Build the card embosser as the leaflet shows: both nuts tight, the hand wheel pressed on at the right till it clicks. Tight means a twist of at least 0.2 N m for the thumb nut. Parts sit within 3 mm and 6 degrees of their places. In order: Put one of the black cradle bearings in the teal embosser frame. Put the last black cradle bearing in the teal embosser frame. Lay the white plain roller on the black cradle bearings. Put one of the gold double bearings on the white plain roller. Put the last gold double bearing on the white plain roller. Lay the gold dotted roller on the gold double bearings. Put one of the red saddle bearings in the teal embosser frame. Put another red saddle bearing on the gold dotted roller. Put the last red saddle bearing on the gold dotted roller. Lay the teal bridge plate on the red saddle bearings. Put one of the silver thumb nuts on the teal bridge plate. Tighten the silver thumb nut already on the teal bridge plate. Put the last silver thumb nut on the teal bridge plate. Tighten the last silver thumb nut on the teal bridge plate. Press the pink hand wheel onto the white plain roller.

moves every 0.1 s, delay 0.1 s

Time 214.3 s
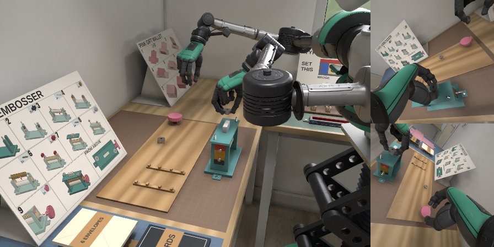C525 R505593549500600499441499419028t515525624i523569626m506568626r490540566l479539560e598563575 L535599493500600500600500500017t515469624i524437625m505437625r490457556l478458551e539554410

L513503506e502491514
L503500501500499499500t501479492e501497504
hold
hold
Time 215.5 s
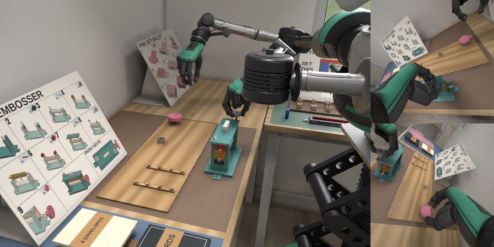C525 R505593549500600499441499419028t515525624i523569626m506568626r490540566l479539560e598563575 L540603495498600502600502504017t515469624i524437625m505437625r490457556l478458551e539549413

hold
hold
hold
L500502500499501500500
L499504499499504499500
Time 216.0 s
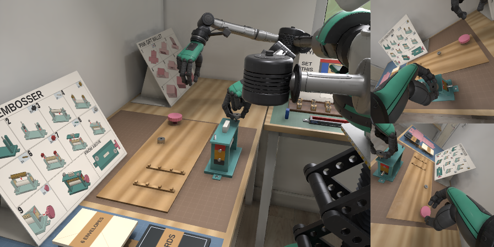C525 R505593549500600499441499419028t515525624i523569626m506568626r490540566l479539560e598563575 L540603494498600502600502504017t515469624i524437625m505437625r490457556l478458551e539549413

L499505499499509498500
L498504499499517499500
L499502500499532499500
L499501500499546500500e496493459
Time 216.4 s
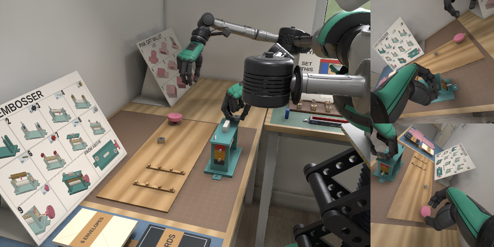C525 R505593549500600499441499419028t515525624i523569626m506568626r490540566l479539560e598563575 L539605494500600500599500487017t515470624i524437625m505437625r490457556l478458551e538549407

L500501499500554500500
L500500499501556500500e501496454
L500500500501555499500
L500500500500554499500e503494472
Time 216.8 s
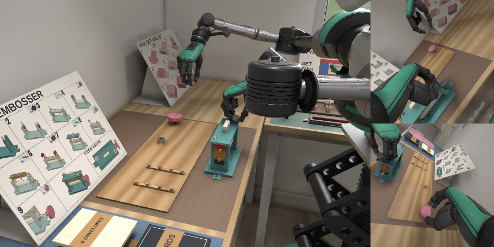C525 R505593549500600499441499419028t515525624i523569626m506568626r490540566l479539560e598563575 L540605494500600499565499424017t515469624i524437625m505437625r490457556l478458551e538547390

L500500500501550500500
L500500500501547500500
L500501500501546499500
L500501500501546499500e499515510
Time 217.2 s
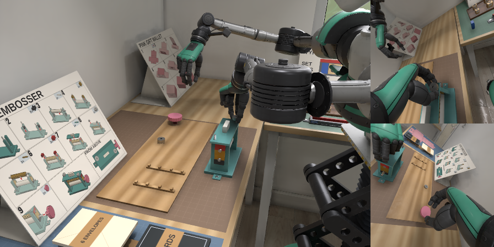C525 R505593549500600499441499419028t515525624i523569626m506568626r490540566l479539560e598563575 L540605494500600499510499401017t515469624i524437625m505437625r490457556l478458551e539547386

L500501501501547500500
L500501501500550500500t500479493m501508497
L500501501500554500500e499517542
L500500500500556500500
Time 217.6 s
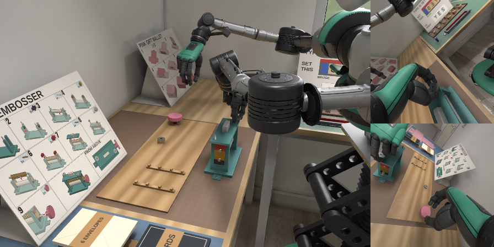C525 R505593549500600499441499419028t515525624i523569626m506568626r490540566l479539560e598562575 L539606494500600500448500415017t515469624i524437625m505437625r490457556l478458551e538554393

L501500500499556500500
L501501500499556500500e508498559
L501501501499557500500
L501500501499557501500
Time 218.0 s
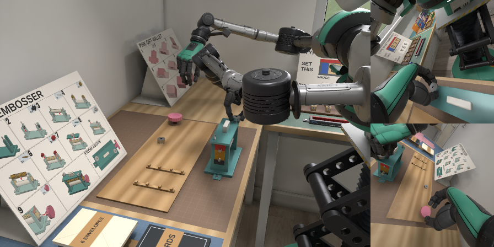C525 R505593549500600499441499419028t515525624i523569626m506568626r490540566l479539560e598563575 L539606494500600501401500484017t514470624i524438625m506437625r490457556l478458551e541556419

L501500500499553501500e518490549
L502500500499535501500
hold
hold
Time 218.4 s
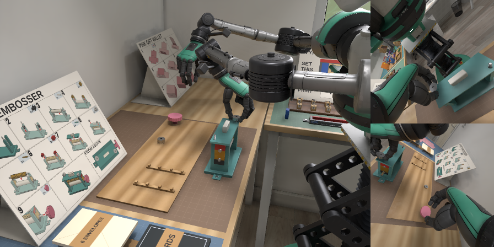C525 R505593549500600499441499419028t515525624i523569626m506568626r490540566l479539560e598563575 L539606494501600501409500542017t514470624i524438625m507438625r490457556l478458551e546553431

L501500500t502478493
hold
hold
L501501500499499501500t501489497i499505498m500504498
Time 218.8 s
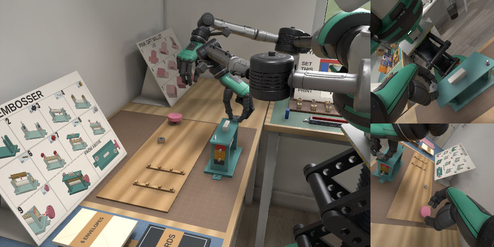C525 R505593549500600499441499419028t515525624i523569626m506568626r490540566l479539560e598563575 L539606494501600500410500543017t514470624i524438625m507438625r490457556l478458551e546553432

L501502499499497501500t499500500i500501500m500500501
L501502499500492501500t500501500i500499500m500499500
L501501499500484501500t500501500i500498500m500498500
L500501500499467500500t500501500i500497500m500497500
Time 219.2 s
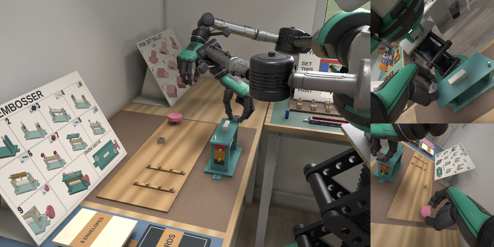C525 R505593549500600499441499419028t515525624i523569626m506568626r490540566l479539560e598563575 L539606494500600500408500539020t514472625i524438625m507437625r490457556l478458551e546554431

L500501499499452500500t500501500i500497500m500497500e485507457
L499500499500444500500t501502499i500496500m500497500
L500500498500442500500t501503499e487503439
L500500499500441500500t501502500m500498500r500501501l500501501
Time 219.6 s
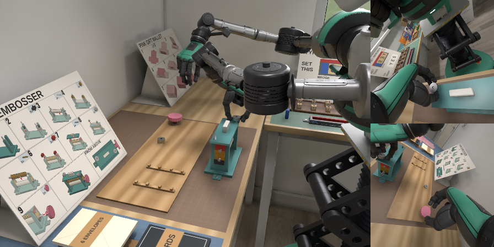C525 R505593549500600499441499419028t515525624i523569626m506568626r490540566l479539560e598563575 L540606494500600499404499473026t514475624i524433625m507433625r490457556l478458551e539557410

L500499499500441500500i500499500r500502502l500501502
L500499500501442500500r500502504l500501503e499487450
L500499500501444500500t501499500r500500504l500501503
L500499500501449500500r500501504l501501504
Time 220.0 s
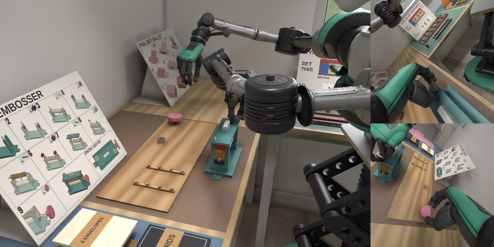C525 R505593549500600499441499419028t515525624i523569626m506568626r490540566l479539560e598563575 L540606494500600499452499412029t514476624i524432625m507432625r490459559l478459553e538552391

L501499500501454500500r500501504l501501504
L501500500501456501500r500501504l501501504e502480491
L501500500500456501500r500500504e501504497
L501500500500454501500l500500502e499525504
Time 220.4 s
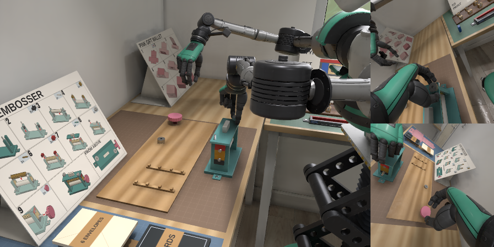C525 R505593549500600499441499419028t515525624i523569626m506568626r490540566l479539560e598563575 L540606494500600499515499401029t515476624i524432625m507432625r490460564l479461558e539546386

L499500500500450501500m500499500
L499500501500445501500
L499499501500443501500
L500499501500442501500m500499501e500502550
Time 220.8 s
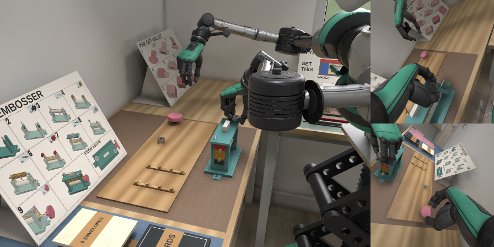C525 R505593549500600499441499419028t515525624i523569626m506568626r490540566l479539560e598563575 L539606494501600500575499434029t515476624i524431625m507431625r490459566l479461559e538552396

L500500500499442501500e503499554
L500500500499441500500
L501500500499441500500m500501500e512511553
L501500499498442500500e514501550
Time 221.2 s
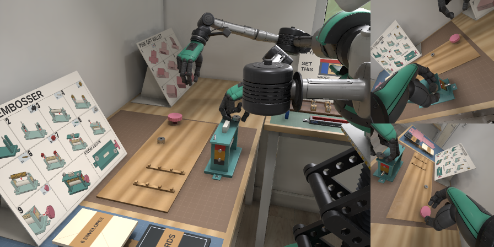C525 R505593549500600499441499419028t515525624i523569626m506568626r490540566l479539560e598563575 L539606495501600502600499498029t515476624i524432625m507431625r490459566l479461559e539553411

L502500499498458500500e511490536
L501500499498480500500m499500500
L500499499499495500500
hold
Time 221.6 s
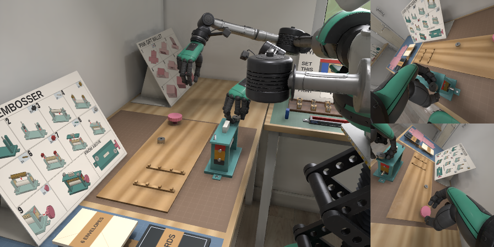C525 R505593549500600499441499419028t515525624i523569626m506568626r490540566l479539560e598563575 L539606494500600501585500553029t515475624i524432625m507432625r490459566l479461559e543552425

hold
Lt500497500i500503500m501504500
Lt500495500i500504500m501505500
Li500504500
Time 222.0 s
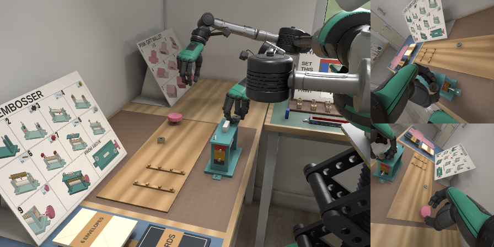C525 R505593549500600499441499419028t515525624i523569626m506568626r490540566l479539560e598563575 L539606494500600500584500554026t515474624i524433625m506433625r490459566l479461559e543552425

Lt500496500i500504500m500504500
Lt500498500i499500500m500501500
Lt501490497i499504499m499505498r500500499l500500499
Lt501483494i499507497m499508496r500500497l500500497
Lt502480493i499509497m499510496
L500500500500506500500t502480493i499510497m500510496r500500497
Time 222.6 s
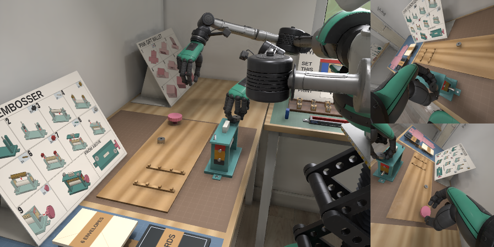C525 R505593549500600499441499419028t515525624i523569626m506568626r490540566l479539560e598563575 L539606494500600500584500554018t515470624i524437625m506437625r490459564l479461557e543552425

L500500500500525500500r500500497l500500498
L500499499500543500500t502481494l501499498e489484468
L500499499500553500500r500500497l501499498
L500499500500554500500r500499497l500499498
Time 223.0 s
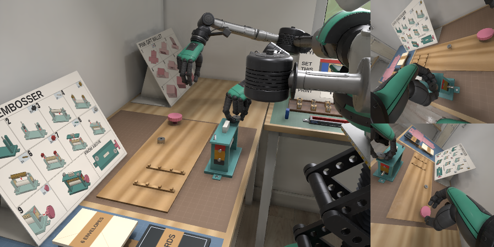C525 R505593549500600499441499419028t515525624i523569626m506568626r490540566l479539560e598563575 L539606494500600500599500517017t516470624i524437625m506437625r490459561l479460555e540548415

L500499500500554500500e493490449
L500499500501554500500r500499497l500500498
L500499500501554499500e500495452
L501500500501554499500l500499498
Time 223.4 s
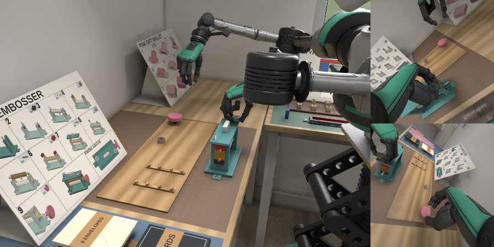C525 R505593549500600499441499419028t515525624i523569626m506568626r490540566l479539560e598563575 L539606494500600499583500445017t516470624i524437625m506438625r490458557l479459553e538545396

L501500500501551500500r499499499
L501500500501548500500e503494479
L501500500500546499500
L500499500500544499500
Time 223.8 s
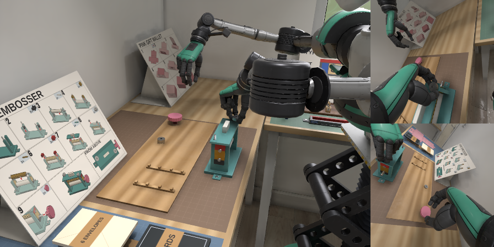C525 R505593549500600499441499419028t515525624i523569626m506568626r490540566l479539560e598563575 L539606494500600499536499407017t516469624i524437625m506437625r490458556l479458551e539544387

L500500500500543499500
L500500500501544500500e498521510
L501500500501547500500
L501500500500551500500
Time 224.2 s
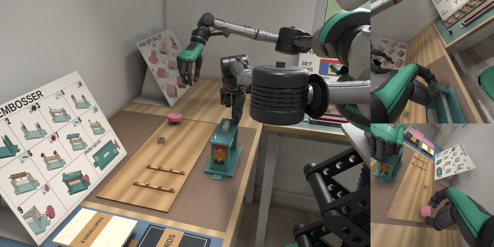C525 R505593549500600499441499419028t515525624i523569626m506568626r490540566l479539560e598562575 L539606494500600499469500405017t516469624i524437625m506437625r490458556l479458551e538551390

L501500500500553500500t500481494e499517541
L501500500500554500500
L501500500500555500500
L501499500500555500500e509498556
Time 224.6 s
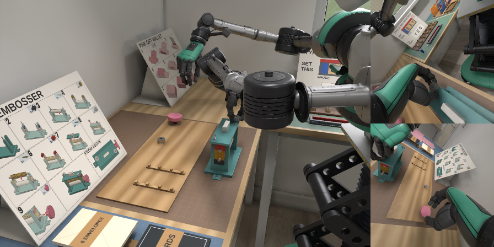C525 R505593549500600499441499419028t515525624i523569626m506568626r490540566l479539560e598563575 L539606494500600500413500450017t515470624i524438625m506437625r490458556l479458551e539556408

L501499500500555501500
L501499500499555501500
L501499500499551501500e518491548
L501499500499534501500
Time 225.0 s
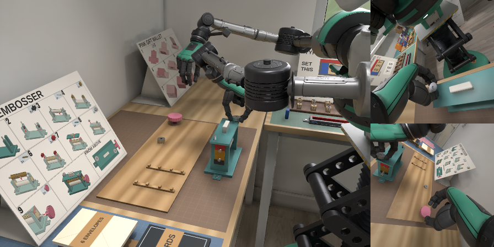C525 R505593549500600499441499419028t515525624i523569626m506568626r490540566l479539560e598563575 L539606494501600501401500514017t515470624i524438625m506438625r490458556l479458551e543555424

hold
hold
hold
hold
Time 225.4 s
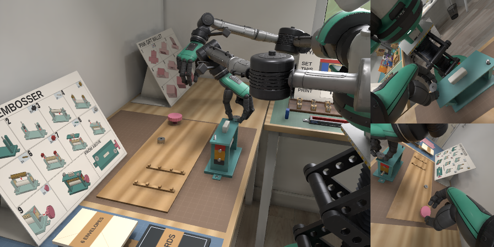C525 R505593549500600499441499419028t515525624i523569626m506568626r490540566l479539560e598563575 L539606494501600500410501543017t516470624i524438625m506438625r490458556l479458551e546553432

Lt500489497i499504499m500504499
L500499499500497501500t499500500i500501500m500501500
L500499499500491501500t500501500i500499500m500499500
L500500499499483501500t500501500i500498500m500498500
L499500499499467501500t500501500i500497500m500498500
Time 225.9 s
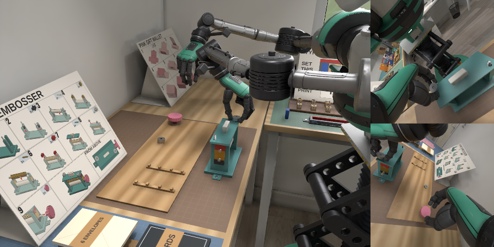C525 R505593549500600499441499419028t515525624i523569626m506568626r490540566l479539560e598563575 L539606494500600500407500536021t515473625i524437625m506437625r490458556l479458551e545554429

L499500499500452501500t501502500i500497500m500497500e483505455
L499500498500444501500t501502500
L500500498501442500500e486502441
L500500500501442500500t501502500i500499500
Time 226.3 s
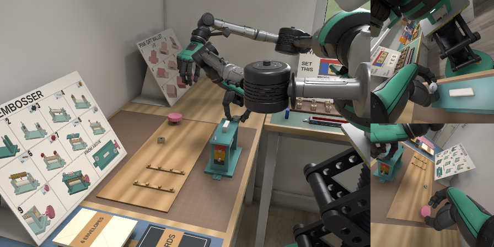C525 R505593549500600499441499419028t515525624i523569626m506568626r490540566l479539560e598563575 L539606494499600499404499473026t515475624i524434625m507434625r490458556l479458551e539556410

L500500500501441500500e496493444
L500500500501441500500t501501499
L500499500501443500500m500499500e501469461
L501499500502449500500t500499500m500498500r500501501l500500501
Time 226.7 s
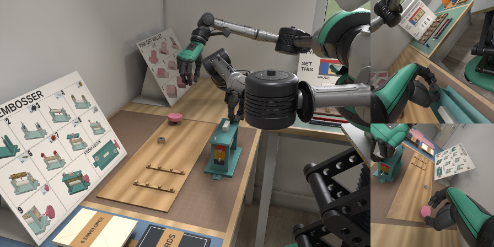C525 R505593549500600499441499419028t515525624i523569626m506568626r490540566l479539560e598563575 L539606494500600498453499412028t516476624i524433625m507434625r489457556l479458551e538550391

L500499500502456500500r500501502l500501501e504459488
L501499500501460500500t499499501i500499500r501503504l500501503
L501499499500461500500m500499500r500501505l500501504e502485500
L502500500500460500500i500498500r500501506l500501505e498513501
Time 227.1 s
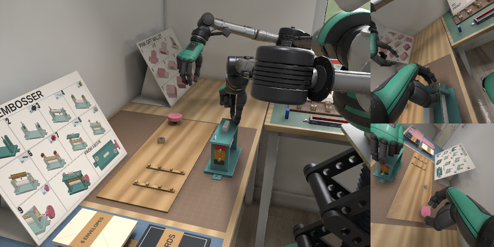C525 R505593549500600499441499419028t515525624i523569626m506568626r490540566l479539560e598563575 L539606494501600499506499400028t516475624i524433625m507432625r490459558l479459552e539537388

L500500500500457501500r500500505l500501505e496522508
L499499501500450501500r500500504
L500499501500445501500l500501502
L501500501500442501500e499502546
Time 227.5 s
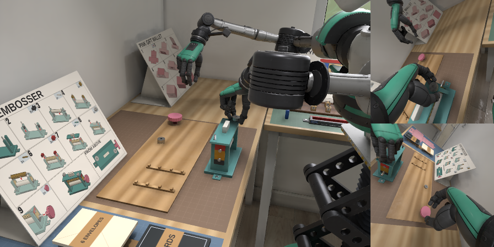C525 R505593549500600499441499419028t515525624i523569626m506568626r490540566l479539560e598563575 L539606494501600500561499421029t515475625i524431625m507432625r490460564l479460558e538542391

L500500501499442501500l500500501
L500499500499442501500
L501500500499442500500
L501500500499441500500
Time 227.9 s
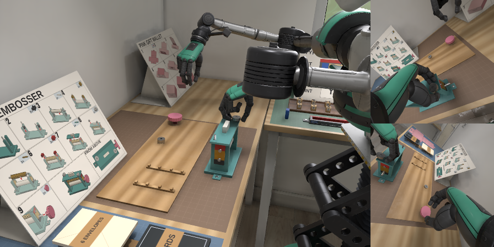C525 R505593549500600499441499419028t515525624i523569626m506568626r490540566l479539560e598563575 L539606495500600501600500498029t515475625i524431625m507432625r490460565l479461559e540546415

L501500499498448500500
L501500499498469500500
L501500499499488500500
hold
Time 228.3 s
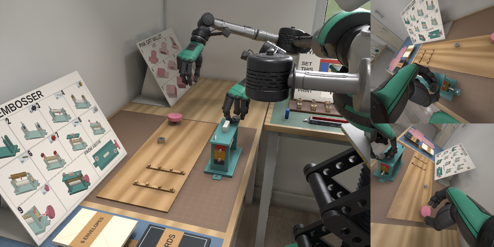C525 R505593549500600499441499419028t515525624i523569626m506568626r490540566l479539560e598563575 L539606494500600501585500553029t515475625i524431625m507432625r490460565l479461560e543552425

Lr500500501
hold
hold
Lt500495499i499503500m500504500
Lt500494499m500505500
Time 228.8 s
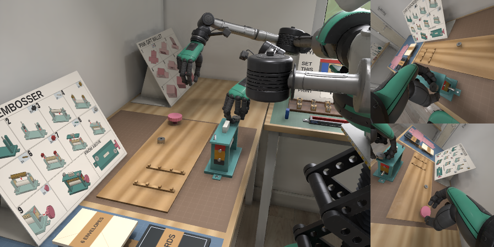C525 R505593549500600499441499419028t515525624i523569626m506568626r490540566l479539560e598563575 L539606494500600500584500554029t515475625i524431625m507432625r490460566l479461560e543552425

Lt500494500i500504500
Lt500501500i500504500m500504500
Lm499500500
Lt500499499i500499500m500501499
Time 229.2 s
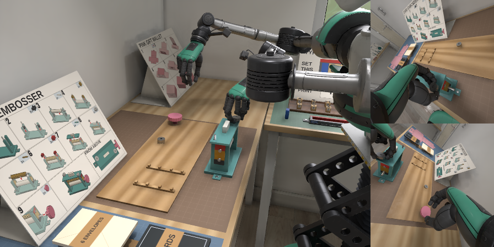C525 R505593549500600499441499419028t515525624i523569626m506568626r490540566l479539560e598563575 L539606494500600500584500554022t515473624i524436625m506436625r490460566l479461560e543552425

Lt501489498i499503499m500504498r500500498l500500499
Lt501483496i499506498m500507497r500500497l500500497
L501500500500506500500l501500497
L500500500500525500500m499507497r500500497
L499500499500543500500r500500497l501499498e489484467
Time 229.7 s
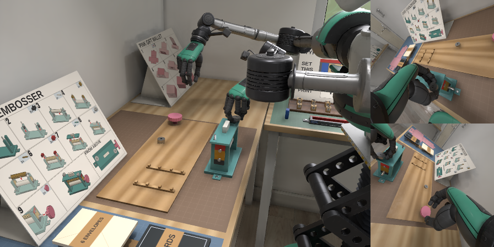C525 R505593549500600499441499419028t515525624i523569626m506568626r490540566l479539560e598563575 L539606494500600500591500542018t515469624i524436625m506436625r490460563l479461557e542551423

L499499499500553500500m500508497l500500498
L499500499500554500500t501484495i499507498m500508497r500500497l500500498
L500500500500555500500t501481494i499508498m500509497l500500498e493490450
L500500500500555500500t501480493i499509497r500499497l500499498
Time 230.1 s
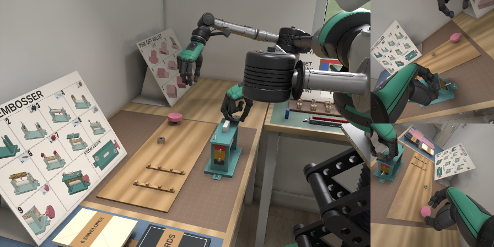C525 R505593549500600499441499419028t515525624i523569626m506568626r490540566l479539560e598563575 L539606494500600500598500480018t516469624i523436625m506437624r490460560l479460555e539547410

L500499500501555499500r500499497l500499498e500495452
L500499500501553499500l500499498
L500499500501551500500m500510496r500499498
L500500500501549500500e503494479
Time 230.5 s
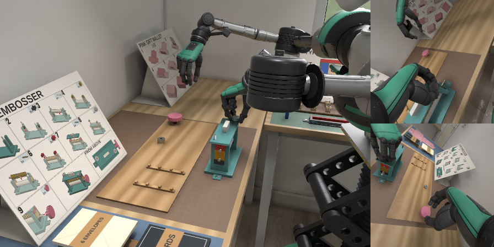C525 R505593549500600499441499419028t515525624i523569626m506568626r490540566l479539560e598562575 L540606494500600499558499418017t516469624i524436625m506437625r490459557l479459552e538544392

L500499500501546499500
L500499500501543499500
L500500500501543500500r500499499l500499499
L501500500500545500500e498521511
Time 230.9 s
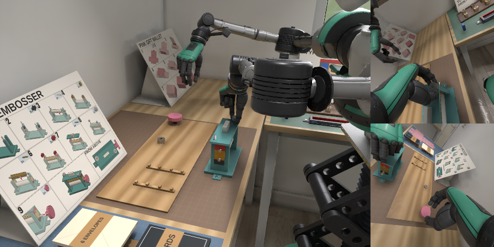C525 R505593549500600499441499419028t515525624i523569626m506568626r490540566l479539560e598563575 L539606494500600499499499400017t515469624i524437625m506437625r490458557l479459551e539544386

L501499501500547500500
L501499501500550500500
L501500500500553499500e499518540
L501499500500555500500
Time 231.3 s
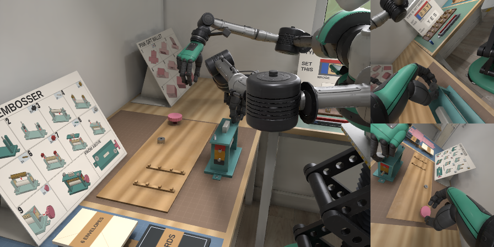C525 R505593549500600499441499419028t515525624i523569626m506568626r490540566l479539560e598563575 L539606494500600499431500428017t516469624i524437624m506437625r490457556l478458551e538555398

L502499500500555500500
L502499500500555500500e509498556
L502499500499555500500
L502499500499555501500
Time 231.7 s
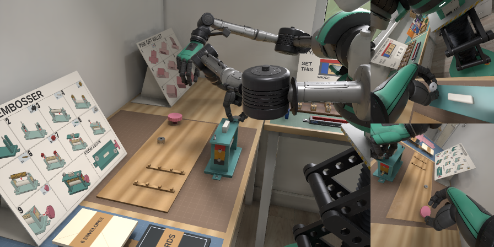C525 R505593549500600499441499419028t515525624i523569626m506568626r490540566l479539560e598563575 L539606494500600501400501495017t516469624i524437624m506438625r490457556l478458551e541555419

L502500499499551501500e517491548
L501499499499534501500
L501499499t499479493i499507498m500508497
L501499499499503501500
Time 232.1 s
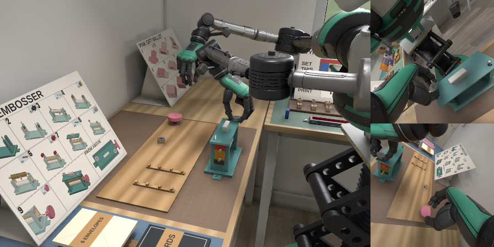C525 R505593549500600499441499419028t515525624i523569626m506568626r490540566l479539560e598563575 L539606494501600501409500542017t516470624i524437624m506439624r490457556l478458551e546553432

hold
hold
L501499499499499501500t500489497i499504499m500504498
L501499499499497501500t501500500i499500500m500501500
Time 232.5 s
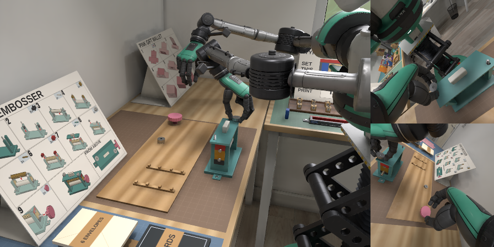C525 R505593549500600499441499419028t515525624i523569626m506568626r490540566l479539560e598563575 L539606494501600500410501543017t516470624i524437624m506438625r490457556l478458551e546553432

L501499499500492501500t500501500i500499500m500499500
L501499499500484501500t500501500i500498500m500498500
L500500499500467501500t500501500i501497500m500497500
L499500499499452501500t500501500i500497500m500497500e484505456
